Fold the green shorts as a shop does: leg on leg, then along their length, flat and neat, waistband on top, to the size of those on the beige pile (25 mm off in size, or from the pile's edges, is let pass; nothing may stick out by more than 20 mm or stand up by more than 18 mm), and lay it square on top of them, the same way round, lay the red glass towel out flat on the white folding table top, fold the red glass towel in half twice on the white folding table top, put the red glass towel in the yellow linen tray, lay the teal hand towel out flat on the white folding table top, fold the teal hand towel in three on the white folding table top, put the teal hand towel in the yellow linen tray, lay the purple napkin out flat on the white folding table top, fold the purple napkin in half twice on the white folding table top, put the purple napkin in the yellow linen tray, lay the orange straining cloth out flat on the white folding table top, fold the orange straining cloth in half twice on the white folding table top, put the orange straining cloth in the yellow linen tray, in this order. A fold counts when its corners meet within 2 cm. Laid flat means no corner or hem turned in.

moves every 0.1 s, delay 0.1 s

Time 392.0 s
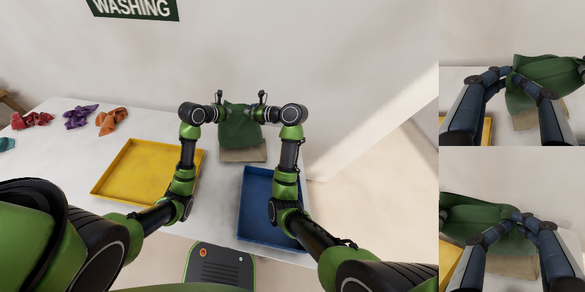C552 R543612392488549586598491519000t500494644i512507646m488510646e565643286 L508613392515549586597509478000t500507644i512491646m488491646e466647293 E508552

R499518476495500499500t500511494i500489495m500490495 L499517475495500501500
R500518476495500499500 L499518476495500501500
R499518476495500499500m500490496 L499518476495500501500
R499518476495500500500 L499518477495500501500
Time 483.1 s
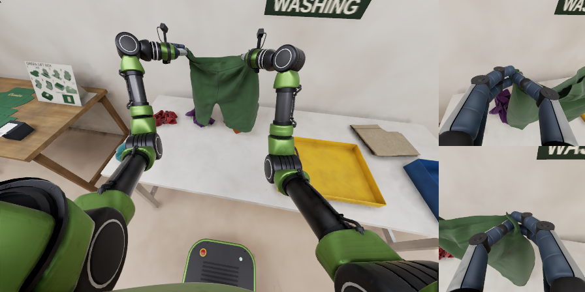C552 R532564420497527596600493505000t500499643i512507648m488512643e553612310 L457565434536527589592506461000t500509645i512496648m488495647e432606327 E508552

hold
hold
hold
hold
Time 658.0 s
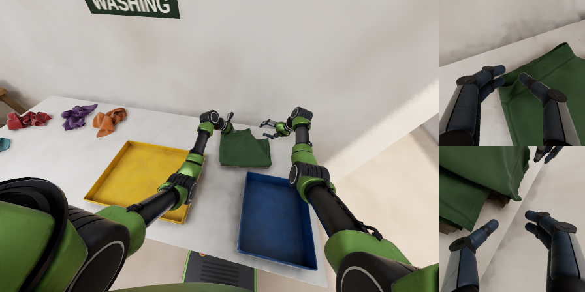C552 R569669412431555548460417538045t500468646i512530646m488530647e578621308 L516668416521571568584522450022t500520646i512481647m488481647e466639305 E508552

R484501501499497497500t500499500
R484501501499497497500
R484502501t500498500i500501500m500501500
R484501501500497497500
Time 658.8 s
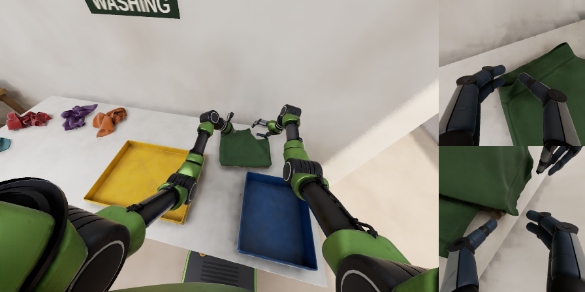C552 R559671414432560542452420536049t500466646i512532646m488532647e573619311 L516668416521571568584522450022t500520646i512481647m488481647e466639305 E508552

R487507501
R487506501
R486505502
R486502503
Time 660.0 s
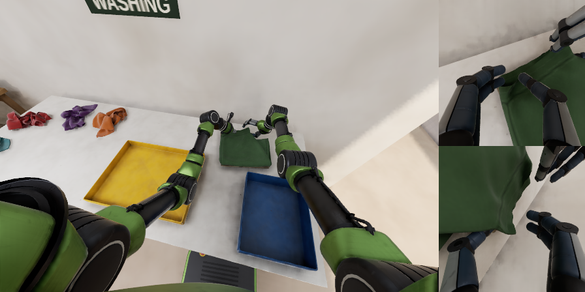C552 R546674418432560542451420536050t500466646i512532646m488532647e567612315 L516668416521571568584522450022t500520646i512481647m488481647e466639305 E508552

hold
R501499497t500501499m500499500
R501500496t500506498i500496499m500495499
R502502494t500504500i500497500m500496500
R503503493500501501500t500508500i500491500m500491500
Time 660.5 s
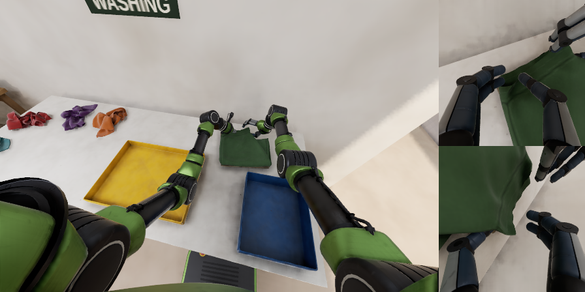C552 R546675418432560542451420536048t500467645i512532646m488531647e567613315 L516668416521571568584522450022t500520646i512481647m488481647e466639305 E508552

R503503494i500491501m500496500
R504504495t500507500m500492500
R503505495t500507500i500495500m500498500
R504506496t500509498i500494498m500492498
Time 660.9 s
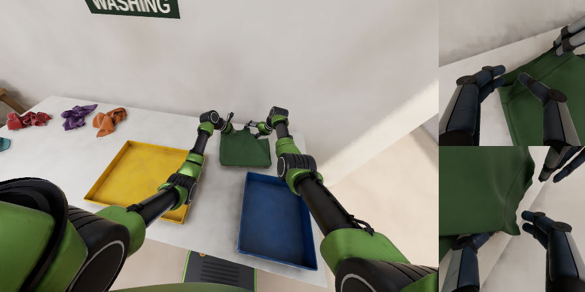C552 R547676417432560542452420536032t500475645i512523647m488525646e568615314 L516668416521571568584522450022t500520646i512481647m488481647e466639305 E508552

R503506497t500502500i500496500m500497500
R504505497t500504500i500496500m500496500
R503504497t500502501i500497501m500497501
R503503497t500502501i500496500m500496500
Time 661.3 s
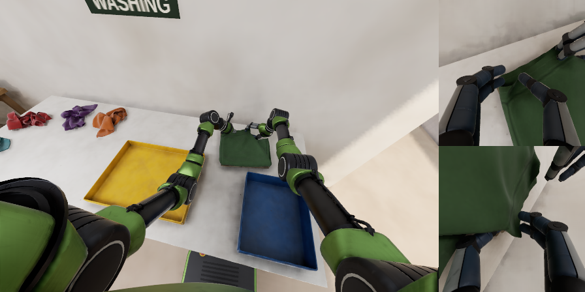C552 R549678416432559542452420536021t500481644i512518646m488519646e568615314 L516668416521571568584522450022t500520646i512481647m488481647e466639305 E508552

Rt500503501i500495500m500496500
Rt500503501i500495500m500495500
Rt500503501i500495500
Rt500504500i500495500m500495500
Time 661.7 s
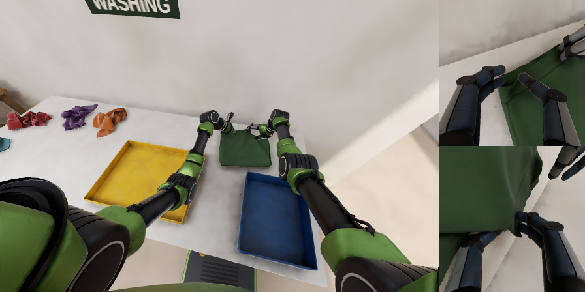C552 R550679416432560542452420536011t500486645i512514647m488515646e569615314 L517668416521571568584522450022t500520646i512481647m488481647e466639305 E508552

R499499498500500500500t500505500i500495500m500495500
Rt500505500i500495500m500495500
Rt500505500i500494500m500495500
Rt500506500i500493500m500494500
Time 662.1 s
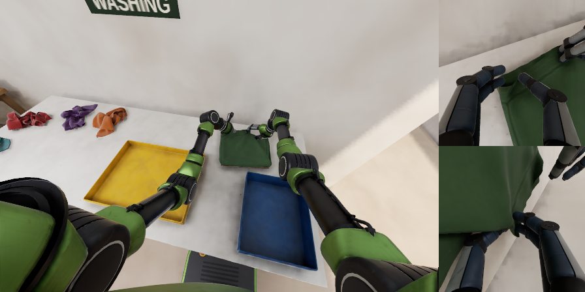C552 R549680416432560542452420536003t500490646i512510647m488511647e569615314 L516668416521571568584522450022t500520646i512481647m488481647e466639305 E508552

Rt500502499i500492499m500494499
Ri500491498m500492499
Ri500495498m500492499
Rm500492499
Rt500512495i500488495m500491496
Rt500524488i500479490m500482490
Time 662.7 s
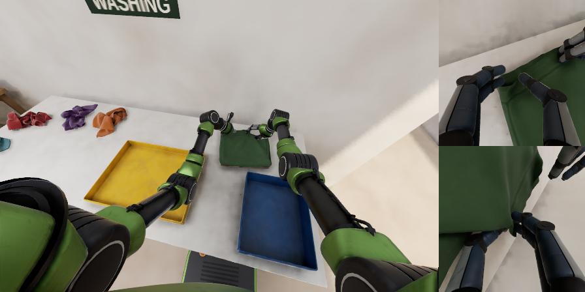C552 R549680416432560542452420536002t500488647i512508649m488506649e569615314 L516668416521571568584522450022t500520646i512481647m488481647e466639305 E508552

Rt500534479i500470483m500475484
Rt500534478m500474484
hold
Ri500471483
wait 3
L502499498499499499500
L504499498499499498500t500499500i500501500m500501500
L508499497498499496500
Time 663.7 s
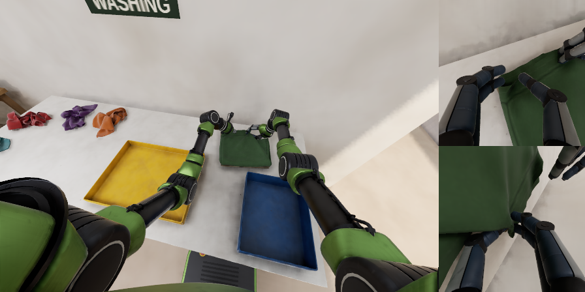C552 R549680416432560542452420536000t500489646i512506648m488506647e569615314 L517668416521571567584522451022t500520646i512481647m488481647e466639305 E508552

L511500497498499495500
L512501496497499495500t500499500i500501500m500501500
L512502496497498495500
L512502496497498494500t500495499i500503499m500504499
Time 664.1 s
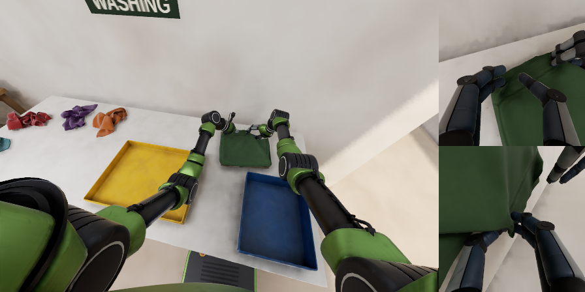C552 R549680416432560542452420536000t500489646i512506648m488506647e569615314 L521668415524572565586516451020t500519646i512482647m488482647e467639305 E508552

L512502496497498493500t500498500i500502500m500502500
L512504497496498492500t500494498i500505499m500505499
L511505497495497491500t500499500i500502500m500502500
L509508498495497490500t500494498i500504499m500504499
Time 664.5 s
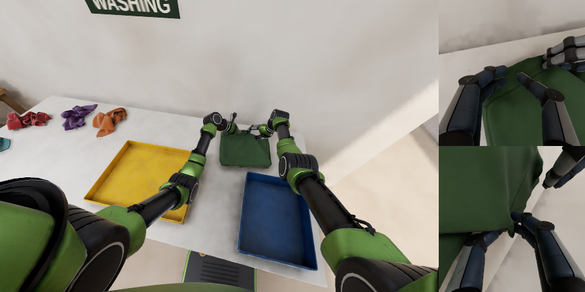C552 R549680416432560542452420536000t500489646i512506648m488506647e569615314 L525670414528572563588506453012t500515645i512485646m488485646e467639305 E508552

L506509498495497490500t500502501i500499500m500499500
L503512498497498493500t500495498i500504498m500505498
L500512499t500502502i500499501m500499501
L498513499t500502501
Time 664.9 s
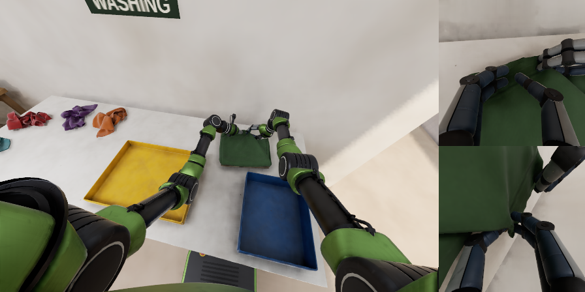C552 R549680416432560542452420536000t500489646i512506648m488506647e569615314 L528673414534572560590495456008t500512644i512487645m488488645e467639305 E508552

L496511500500500499500
L493508500
L489504500
L487501500
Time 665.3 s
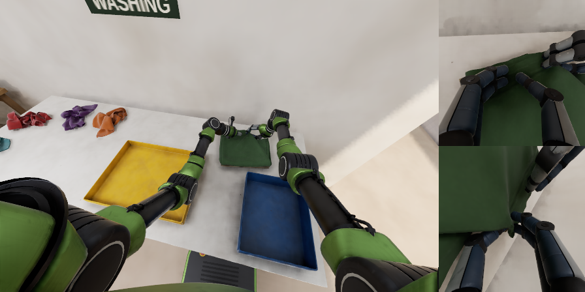C552 R549680416432560542452420536000t500489646i512506648m488506647e569615314 L526677414535572560590494456012t500515646i512486647m488486647e466639305 E508552

L486500501
L486500501
L486500501
L486500500
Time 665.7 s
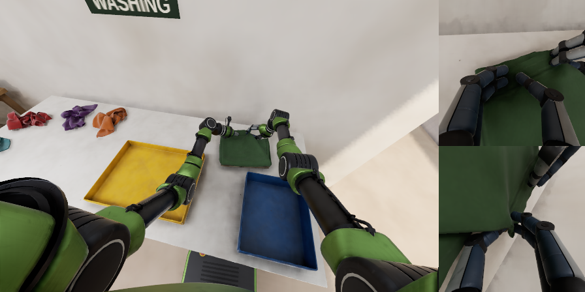C552 R549680416432560542452420536000t500489646i512506648m488506647e569615314 L521678415535572560590494456012t500515646i512486647m488487647e464640305 E508552

L486500500m500499500
L486500500
L485499501
L485499501m500498500
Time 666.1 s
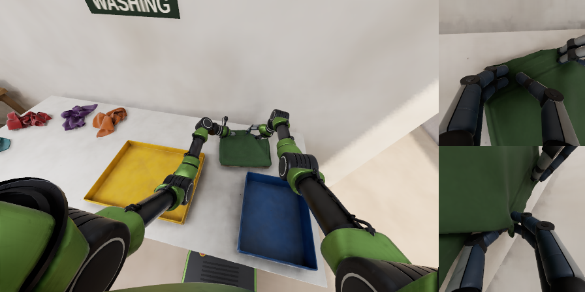C552 R549680416432560542452420536000t500489646i512506648m488506647e569615314 L517678415535572560590494456012t500515646i512486647m488487646e462640304 E508552

L485499500
L486500500
L486499500m500498501
L488499500
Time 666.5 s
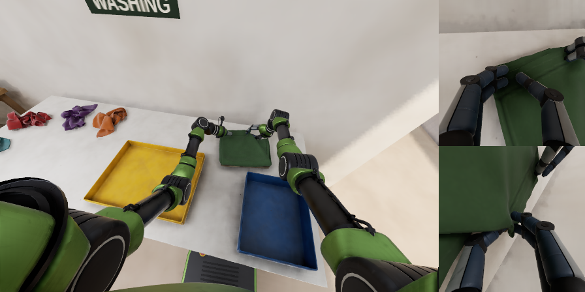C552 R549680416432560542452420536000t500489646i512506648m488506647e569615314 L512678416535572560590494456012t500515646i512486647m488487646e460641304 E508552

L491499500m500498501
hold
hold
L499499499m500501500
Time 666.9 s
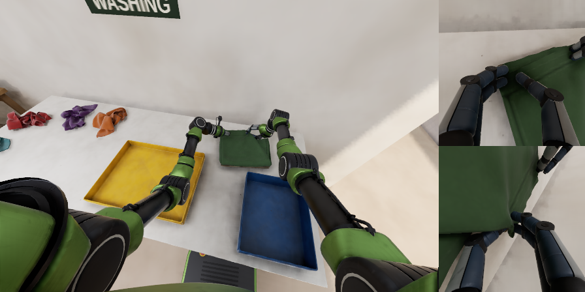C552 R549680416432560542452420536000t500489646i512506648m488506647e569615314 L509678416535572560590494456013t500515646i512486647m488485647e459641304 E508552

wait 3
R499498499t500533479m500475485 L499497499
R497496499t500526485i500478488m500481489 L498495499
R496494500t500507495i500497495m500498496 L497491500
R495493500t500501499i500502498m500503499 L496489500
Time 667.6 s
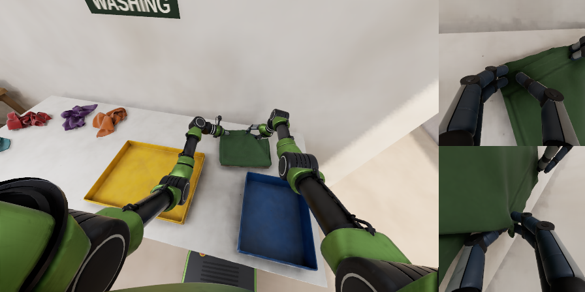C552 R549679416432560542452420536000t500489646i512506648m488506647e569614314 L508677416535572560590494456012t500515646i512486647m488486647e459641304 E508552

R495493500t500491500i500512499m500513500 L495487500
R496493499t500495500i500507499m500508500 L495487499
R497494499t500486500i500514499m500514500 L494488499
R497494499t500493500i500504500m500504500 L494488498
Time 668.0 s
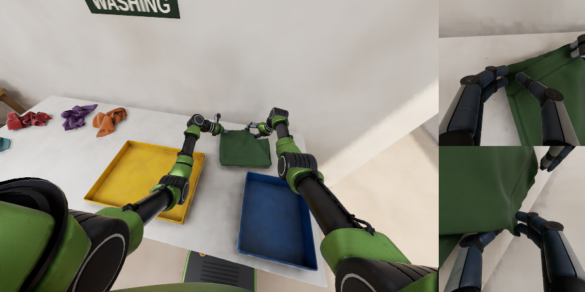C552 R548677417432560542452420536014t500484645i512515646m488515646e568614314 L507673416535572560590494456012t500515646i512486647m488486647e458641304 E508552

R498495499t500488500i500510500m500510500 L493488498
R498495499t500496500i500504501m500504500 L493489497
R499496499t500493500i500509500m500509500 L494490498
R499496499t500496500 L495493498
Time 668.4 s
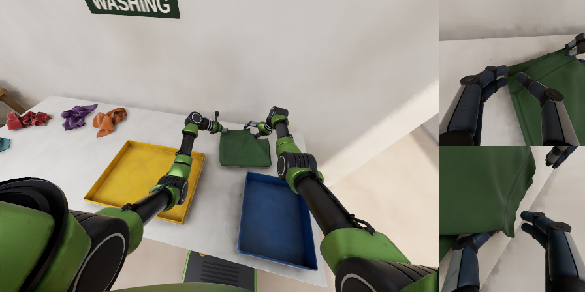C552 R547676417432560542452420536033t500473645i512523646m488524646e568614314 L504669416535572560590494456012t500515646i512486647m488486647e458641304 E508552

Rt500497500i500505500 L497495498
hold
hold
hold
hold
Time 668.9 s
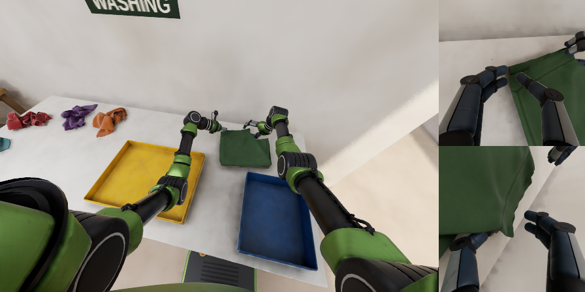C552 R547676417432560542452420536042t500470645i512529646m488529647e568614315 L503668415535572560590494456012t500515646i512486647m488486647e457641304 E508552

hold
hold
R500499497
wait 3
R502499497
R505499496t500499500
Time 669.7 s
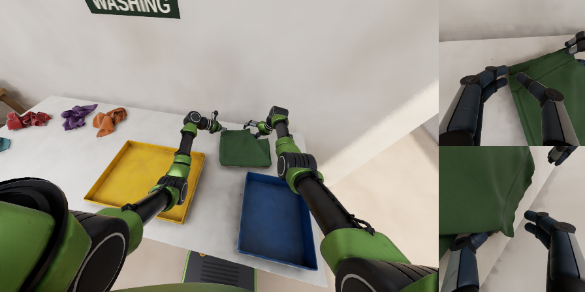C552 R547676417432560542452420536042t500470645i512529646m488529647e568614314 L503668415535572560590494456012t500515646i512486647m488486647e457641304 E508552

R510498494500499499500
R513498493i500501500m500501500
R515498493
R516498493
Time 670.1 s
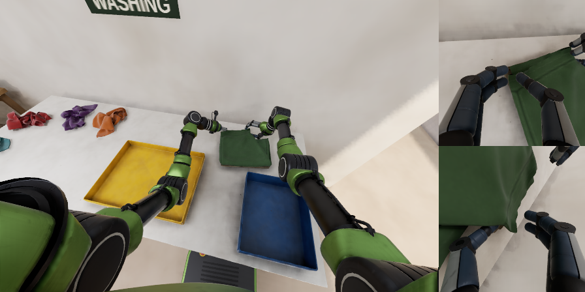C552 R551675416432560542451420536043t500469645i512529646m488529647e569615313 L503668415535572560590494456012t500515646i512486647m488486647e457641304 E508552

R516496494
R515494495
R514492495
R513490495
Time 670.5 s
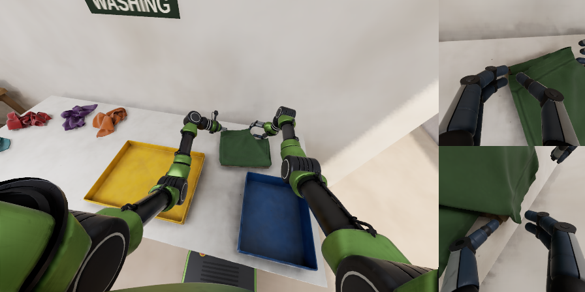C552 R556674414432560542451420536043t500469645i512530646m488530647e571617312 L503668415535572560590494456012t500515646i512486647m488486647e457641304 E508552

R510490496
R507492497
R504494498
hold
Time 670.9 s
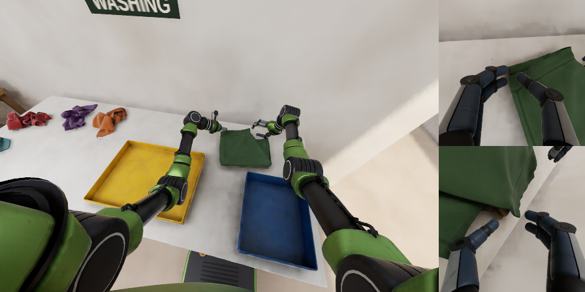C552 R560672414432560542451420536043t500469645i512530646m488530647e573618311 L503668415535572560590494456012t500515646i512486647m488486647e457641304 E508552

hold
hold
R499496499500502499500
R497492501499503498500
R495487503498505497500
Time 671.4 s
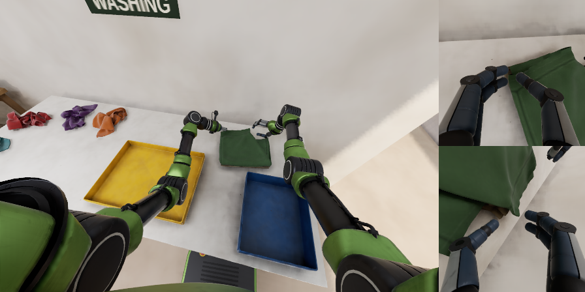C552 R560671414432561542451421536043t500469645i512530646m488530647e573618311 L503668415535572560590494456012t500515646i512486647m488486647e457641304 E508552

R493483505496507495500
R490483506496509494500
R487486507496509494500
R485492508497507496500
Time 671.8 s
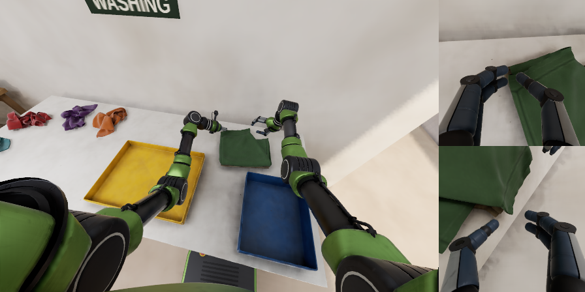C552 R558666416439566545450425543043t500469645i512530646m488530647e571617312 L503668415535572560590494456012t500515646i512486647m488486647e457641304 E508552

R483495508
R482498508
R481499507
R481499507
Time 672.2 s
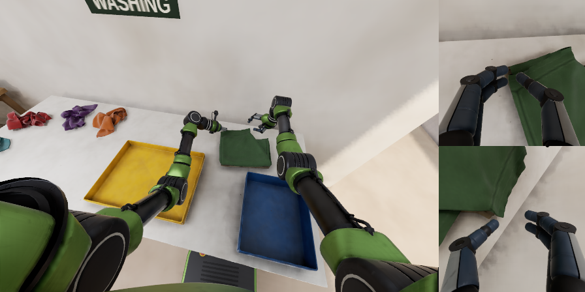C552 R553665419444569546450428548043t500469645i512530646m488530647e567614315 L504668415535572560590494456012t500515646i512486647m488486647e457641304 E508552

R482499507
R485502506
R489506504
R494512501
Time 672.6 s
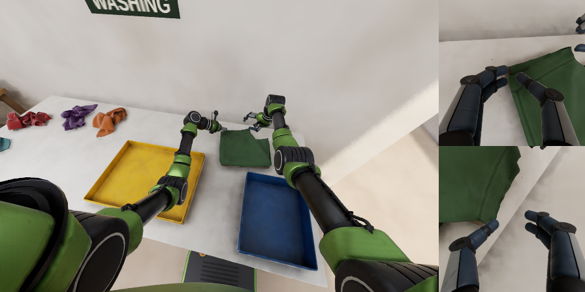C552 R546665422444569546450428548043t500469645i512530646m488530647e564609318 L503668415535572560590494456012t500515646i512486647m488486647e457641304 E508552

R497516500
R499515498
R500511498
R500506497
